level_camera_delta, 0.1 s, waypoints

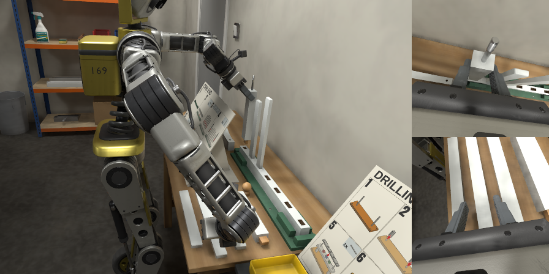R 58 546 612, -16 70 69, 97 0 22, 49. L 180 312 1080, 69 71 16, 22 0 -97, 36. Base. Camera 588, 2 41 91, 100 -5 0

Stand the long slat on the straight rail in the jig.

R500511500499501499495 L500500500500500500490 B500500500
